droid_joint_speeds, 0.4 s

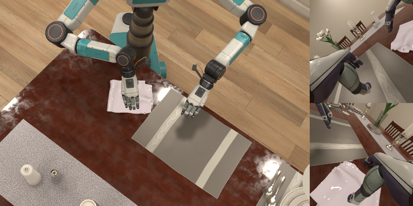R joints 59 48 -61 120 40 -80 70, 524 -128 73, -4 16 -99, 100 -6 -5, 93, tips 15 -10 122, 21 103 119, 4 105 123, -12 106 120, -28 102 98. L joints 81 49 -88 99 66 -31 15, 616 101 83, 19 -17 -97, -71 66 -25, 60, tips 15 -10 122, 21 -85 123, 4 -85 123, -12 -86 120, -28 -87 105. Torso joints 320. Camera 1191 -332 1557, -38 18 -91, 17 98 12

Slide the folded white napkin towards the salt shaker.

[0.34, -0.33, -0.30, -0.10, -0.07, -0.23, -0.24, 0.00, 0.000, 0.000, 0.000, 0.000, 0.000, 0.000, 0.000, 0.000, 0.000, 0.000, 0.000, 0.000, 0.000, 0.000, 0.000, -0.01, 0.00, 0.00, -0.01, 0.00, 0.01, 0.00, 0.35, 0.000, 0.000, 0.000, 0.000, 0.000, 0.000, 0.000, 0.000, 0.000, 0.000, 0.000, 0.000, 0.000, 0.000, 0.000, 0.003]
